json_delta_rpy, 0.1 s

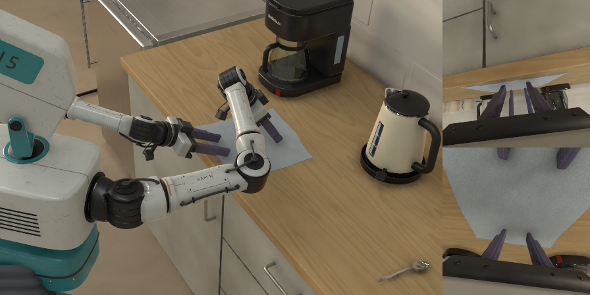R 598 -482 901, 33 -43 -84, 79 61 0, 56. L 496 -349 900, 54 -70 -47, 79 61 0, 56. Camera -941 -681 2126, 75 17 -64, 25 -97 3

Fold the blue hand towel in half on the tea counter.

{"right": {"position": {"x": -0.2, "y": 0.0, "z": -0.9}}, "left": {"position": {"x": 0.1, "y": -0.4, "z": -1.8}}}
